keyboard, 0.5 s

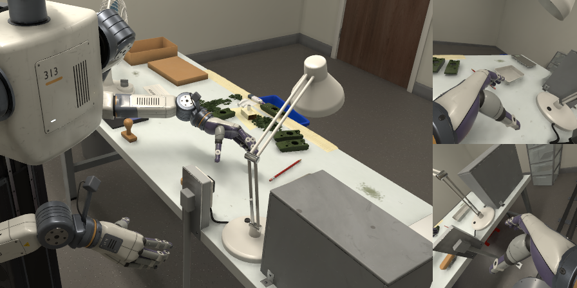R -125 751 862, 34 52 78, 84 20 -50, 96, tips 15 -12 123, 21 106 124, 4 106 125, -13 107 122, -28 104 102. L 92 773 1251, 28 56 -78, -96 12 -26, 96, tips 15 12 123, 21 -106 124, 4 -106 125, -13 -107 122, -28 -104 102. Base. Camera 870, 2 51 86, 100 -4 0

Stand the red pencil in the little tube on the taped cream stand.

R> f12 L> f12
